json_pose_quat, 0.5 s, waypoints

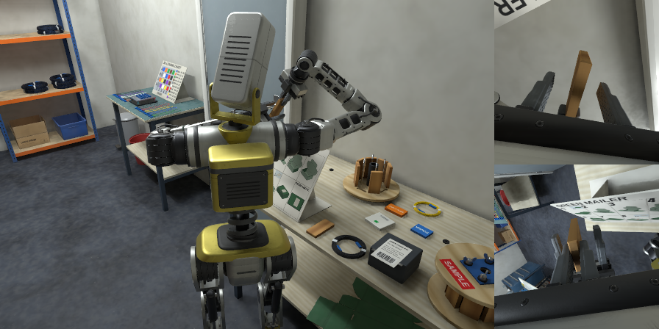R 380 -222 1213, 50 29 -82, -71 -41 -57, 11. L 406 -205 1170, 50 -87 1, 71 41 57, 62. Base. Camera -932 86 1620, 88 -11 -46, -13 -99 -2
{"right": {"position": [0.380, -0.222, 1.213], "rotation": [0.260, -0.827, 0.476, -0.151], "gripper": 0.011}, "left": {"position": [0.406, -0.205, 1.170], "rotation": [0.692, 0.520, 0.476, -0.153], "gripper": 0.062}, "base": [0.000, 0.000, 0.000]}

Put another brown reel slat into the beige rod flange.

{"right": {"position": [0.389, -0.239, 1.213], "gripper": 0.000}, "left": {"position": [0.406, -0.205, 1.169]}}
